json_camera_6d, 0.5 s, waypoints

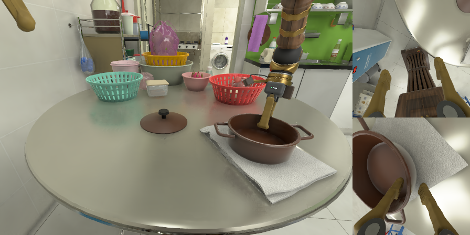R 278 17 522, -22 96 17, 58 -1 81, 36. L -213 -93 151, -1 90 43, 76 -27 59, 100. Camera 1019, 1 -90 -43
{"right": {"position": [0.278, 0.017, 0.522], "rotation": [-0.784, -0.276, 0.556, 0.581, -0.009, 0.814], "gripper": 0.036}, "left": {"position": [-0.213, -0.093, 0.151], "rotation": [-0.649, -0.335, 0.684, 0.761, -0.269, 0.590], "gripper": 0.100}}

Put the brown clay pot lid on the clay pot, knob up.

{"right": {"position": [0.280, -0.028, 0.511], "rotation": [-0.781, -0.278, 0.559, 0.584, -0.008, 0.812], "gripper": 0.040}, "left": {"position": [-0.213, -0.093, 0.151], "rotation": [-0.648, -0.335, 0.683, 0.761, -0.270, 0.590], "gripper": 0.100}}
